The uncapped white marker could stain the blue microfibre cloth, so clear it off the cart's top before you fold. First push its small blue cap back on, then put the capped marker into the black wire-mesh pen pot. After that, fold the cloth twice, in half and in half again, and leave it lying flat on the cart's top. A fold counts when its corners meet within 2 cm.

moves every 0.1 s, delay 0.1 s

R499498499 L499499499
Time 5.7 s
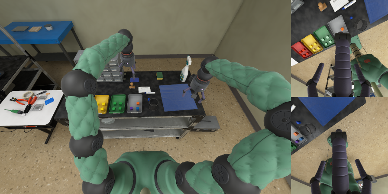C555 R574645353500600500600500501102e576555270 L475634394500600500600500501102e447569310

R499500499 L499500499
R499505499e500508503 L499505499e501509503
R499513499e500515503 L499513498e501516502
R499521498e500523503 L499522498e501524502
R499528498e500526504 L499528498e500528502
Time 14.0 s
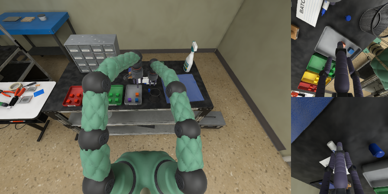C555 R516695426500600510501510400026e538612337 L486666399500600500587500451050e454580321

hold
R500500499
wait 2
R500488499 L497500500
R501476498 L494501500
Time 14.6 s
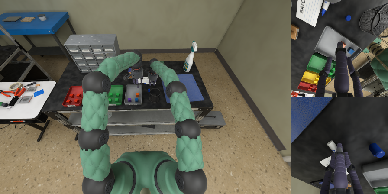C555 R517695425500599510501510401025e538611337 L486666399500600500587500451050e454580321

R502462495 L490503500
R505456489501500502500 L488503500
R508458481503502507500 L485505500
R511462475505504514500 L484507501
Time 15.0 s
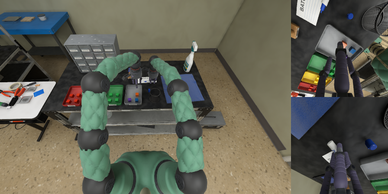C555 R518683423498599512500512401025e542601333 L482667400500600500587500451050e453581321

R515466468507505518500 L488511503
R518467462508506521500 L496514505
R517470459508506522500 L507514505
R515472460508506522500 L514513505
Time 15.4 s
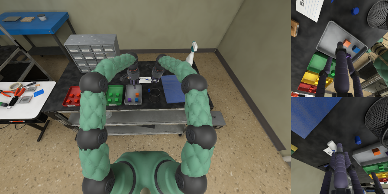C555 R522673412478595522491520402025e556583319 L480672401500600500587500451050e452583323

R510474464508506522500 L519510504
R506476468508506522500 L522509503
R502478470508506522500 L523507503
R501479471509506522500 L524506503501500499500
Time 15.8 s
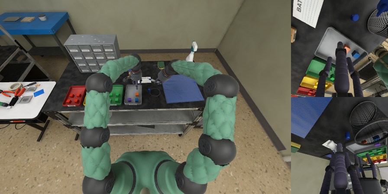C555 R525666403460586531480525405025e567572305 L486675403500600500587500451050e456587325

R500480473509506522500 L524505502
R499480475509506522500 L524504502
R497482477509506522500 L524504501
R496483479509506522500 L523503501
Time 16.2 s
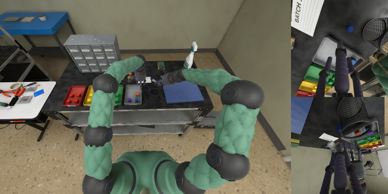C555 R524660394443570542467528410025e572569294 L494677404500600500587500451050e461590327

R493485480509506522500 L523503501
R491487482509506522500 L523503501
R489490483509506522500 L522503501
R488493485509506522500 L520503501
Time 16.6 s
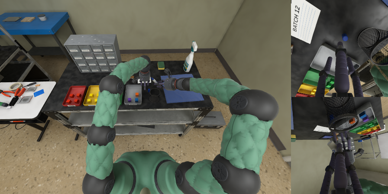C555 R522656388431550553455527415025e574571287 L501679405500600500587500451050e466593328

R487495487509507522500e501516501 L517501501
R486497488509506522500e500518505 L514501500
R487498490508506519500 L511500500
R489499492507505515500 L508501500
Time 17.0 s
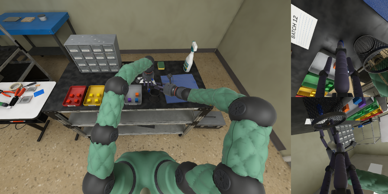C555 R518655384426527561443523421025e574576287 L507680405500600500587500451050e469596329

L505499500
hold
R498498498501500502500
hold
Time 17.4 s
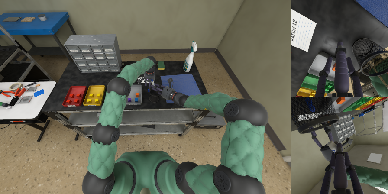C555 R516655383426516565438520424025e574578287 L509680405500600500587500451050e470597329

hold
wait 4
R498498499 L498499498
hold
hold
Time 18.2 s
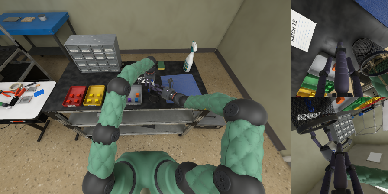C555 R516655382426515565438520424025e574578288 L509680405500600500587500451050e470596329

L499498499
R499499499
hold
L499501498500502500500
L499506498500506500500
R499498499 L499512498500508500500
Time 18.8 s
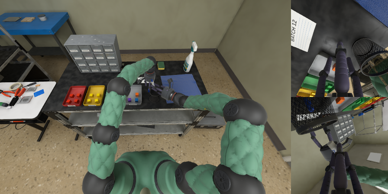C555 R516655383426515565438520424025e574579288 L509681405500600500586500450050e470597329

L499516498500507500500
L499518498500505500500
L498520498
L498520499
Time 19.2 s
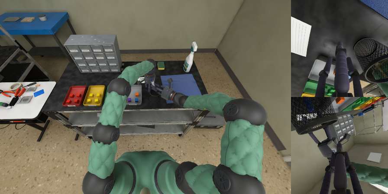C555 R516655383426515565438520424025e574579288 L509688405500600500583500444050e471599330

L498520499
L499516499500500500500
L499510499
hold
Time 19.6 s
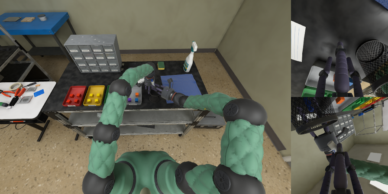C555 R516655383426515565438520424025e574578288 L509693405500600500583500444050e471602331

hold
L499498499500500500460
L499498499500500500460
L499498499500500500460
hold
L499498498500500500460
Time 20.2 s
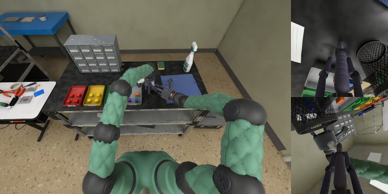C555 R516655383426515565438520424025e574579288 L509694405500600500583500444037e471602332

L499498498500500500463
hold
hold
hold
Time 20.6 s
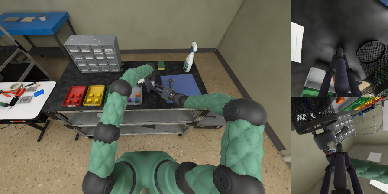C555 R516655383426515565438520424025e574579288 L509694405500600500583500444017e471602332

hold
L499486499
L499474499501500500500
L500460498
L499453495500499500500
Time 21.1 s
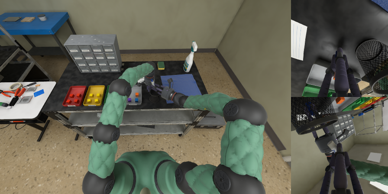C555 R516655382426515565438520424025e574579288 L509688405500600500583500444017e471599330

L499443492499497499500
L499436489497495499500
L499430486497494499500
L498428483496493499500
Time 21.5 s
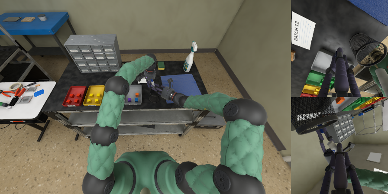C555 R516655383426515565438520424025e574579288 L509669402501600499585499447017e469590326

L498428481496493499500
L498428479496492498500
L498429477495490498500
L499431474494489498500
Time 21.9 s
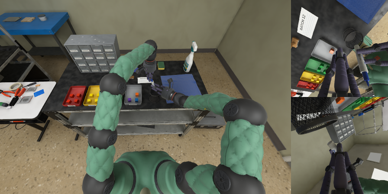C555 R516655383426515565438520424025e574579288 L508646396503600495589495455017e468582321

L499434470494487498500
L500442468493486498500
L501461471494487498500
L503482477495490498500
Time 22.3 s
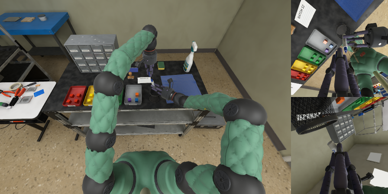C555 R516655383426515565438520424025e574579288 L509626386506599488595490471017e466575315

L504503486496494499500
L504513493
L503512497
hold
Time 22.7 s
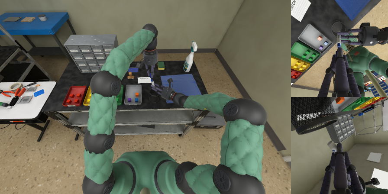C555 R516655383426515565438520424025e574579288 L510629384507599486596489475017e466574314

hold
hold
hold
L499504500
L499509501501500499500
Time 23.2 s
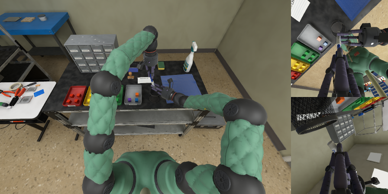C555 R516655383426515565438520424025e574579288 L510629384507599486596489475017e466574314

L500511501
L500510500
L501508499
L501507499
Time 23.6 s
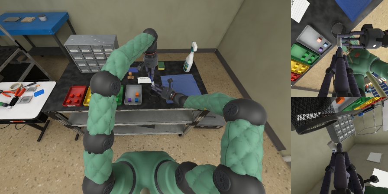C555 R516655383426515565438520424025e574579288 L511633384508599486596489475017e465574315

L500505498
L499505497
L498505496
L497505495501499499500
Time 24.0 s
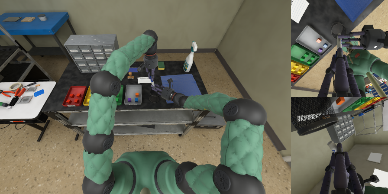C555 R516656382426516565438520424025e574579288 L511634384508599487596488475017e465574314

L497505495505499496500
L498506495510498491500
L499508496514497488500
L501511497515497487500
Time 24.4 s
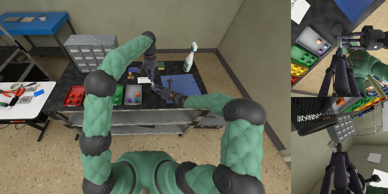C555 R516656382425517565439520424025e574579288 L510635384516599496595483476017e459568309

L502515498512498490500
L504519498
L505522499
L505523499
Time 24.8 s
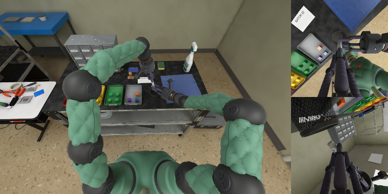C555 R516658383426518565438519424025e574579288 L510636384525597507594477475017e453564304

L505522498
L505520497499500500500
hold
hold
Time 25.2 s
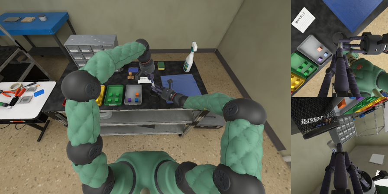C555 R516658383427519565437518424025e574579288 L511637384525597507594477476017e454564304

L504517497
hold
L503512497
L501503496
L499496496
L497491495
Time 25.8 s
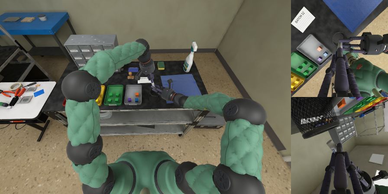C555 R516657383426518565438519424025e574579288 L510636384525597507594477476017e453564303

L497491496
L497492497
hold
hold
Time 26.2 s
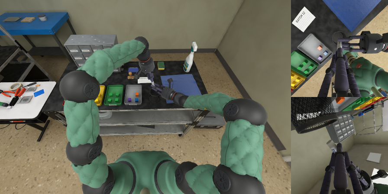C555 R516655383425515565438521424025e574578288 L510634383525597506594477476017e453563303

L499496498
hold
hold
hold
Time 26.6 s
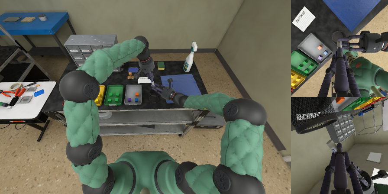C555 R516655383426515565438520424025e574579288 L510633383525597506594477476017e453563303

L500499501495501505500
L502499503489502509500
L504500505485503513500
L504501504484503514500
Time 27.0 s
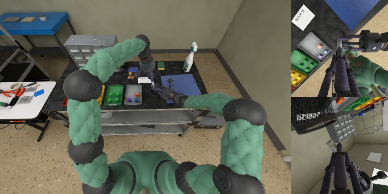C555 R516655383426516565438520424025e574579288 L510633384518598497595482476017e459568309

L503503502488503510500
L502504499
L499504497
L498503496500500501500
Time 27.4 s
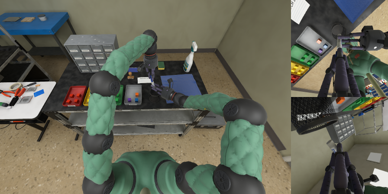C555 R516655383426516565438520424025e573578288 L511634385508599486596488475017e465575315

L497503495
L497504495501499500500
L497504496505499495500
L498504496510498490500
